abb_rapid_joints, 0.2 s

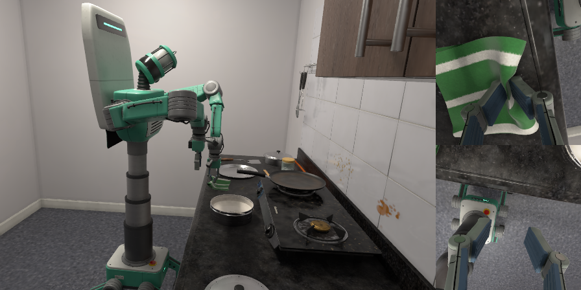R joints 107 33 68 128 -87 -72 93, 355 -144 180, 0 0 -100, -1 -100 0, 41. L joints 110 -1 36 104 -75 -35 -6, 417 65 32, 0 0 -100, -100 5 0, 5. Torso joints 423. Base. Camera 535 -1476 612, -6 97 -23, 100 8 5
T_ROB_R: MoveAbsJ [106.5,32.8,67.9,128.4,-87.2,-71.7,93.0], vmax, fine, tool0;
T_ROB_R: g_MoveTo 40.7;
T_ROB_L: MoveAbsJ [109.6,-1.2,36.1,103.5,-75.4,-34.6,-5.6], vmax, fine, tool0;
T_ROB_L: g_MoveTo 5.3;
Set_torso [423.1];
Set_base [0.0,0.0,0.0];

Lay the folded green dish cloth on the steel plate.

T_ROB_R: MoveAbsJ [106.5,32.8,67.8,128.5,-87.3,-71.6,93.0], vmax, fine, tool0;
T_ROB_L: MoveAbsJ [112.3,1.8,39.6,103.2,-71.1,-39.3,-10.3], vmax, fine, tool0;
T_ROB_L: g_MoveTo 0.0;
Set_base [0.1,0.0,0.0];
